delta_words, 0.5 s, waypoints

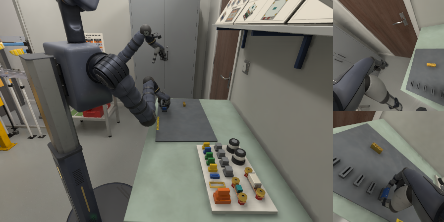R -12 530 1097, 0 100 0, 100 0 1, 13, tips 15 26 124, 15 65 125, 7 44 65, -9 40 58, -21 40 53. L -48 233 1250, 0 100 0, -69 0 -73, 96, tips 15 12 123, 21 -106 124, 4 -106 125, -13 -107 122, -28 -104 102. Base. Camera 572, 0 45 89, 100 0 0

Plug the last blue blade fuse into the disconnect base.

R up 20 close 13t502517496i502485496m500501497r499502498l500501499 L tipaway 0 B500500500
